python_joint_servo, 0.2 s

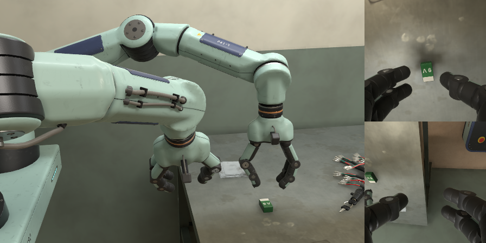R joints 52 46 69 122 -60 45 -143, 519 -92 172, 11 58 -81, -99 10 -7, 53, tips 0 -38 177, 15 37 178, -15 37 178. L joints -10 69 18 50 -62 85 3, 751 21 95, 2 0 -100, -100 9 -2, 44, tips 0 34 176, 15 -32 178, -15 -33 178. Torso joints 493. Camera 424 -954 606, 10 94 -32, 99 -11 -3
right.servo_j([0.901, 0.800, 1.213, 2.129, -1.044, 0.783, -2.498])
right.gripper.move(0.053)
right.move_thumb(0.000, -0.038, 0.177)
right.move_index(0.015, 0.037, 0.178)
right.move_middle(-0.015, 0.037, 0.178)
left.servo_j([-0.175, 1.206, 0.306, 0.875, -1.091, 1.483, 0.050])
left.gripper.move(0.044)
left.move_thumb(0.000, 0.034, 0.176)
left.move_index(0.015, -0.032, 0.178)
left.move_middle(-0.015, -0.033, 0.178)
torso.move(0.493)

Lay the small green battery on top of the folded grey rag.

right.servo_j([0.902, 0.799, 1.214, 2.129, -1.043, 0.785, -2.498])
right.gripper.move(0.052)
right.move_index(0.015, 0.036, 0.178)
left.servo_j([-0.141, 1.222, 0.320, 0.915, -1.104, 1.424, 0.147])
left.move_index(0.015, -0.033, 0.178)
